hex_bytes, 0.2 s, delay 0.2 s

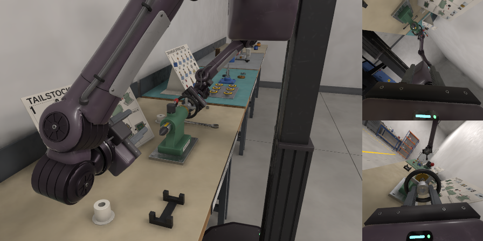R 27 369 1052, -33 1 -94, -67 -71 23, 31. L -102 224 525, 33 0 94, -67 -71 23, 40. Base. Camera 494, 0 38 92, 100 0 0

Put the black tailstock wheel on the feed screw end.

7FA8028637F9806807FFF800800800800800800A34800800800
